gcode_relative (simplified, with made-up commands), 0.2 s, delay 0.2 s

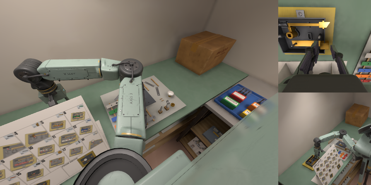R 686 150 79, 0 1 -100, 1 -100 -1, 37. Base. Head -30 48. Camera 224 -39 544, 58 -34 -74, -50 -87 0

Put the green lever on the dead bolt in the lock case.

G91 G1 X-0.7 Y-14.7 Z10.5 A-0.2 B0.0 C-4.5 S36.6
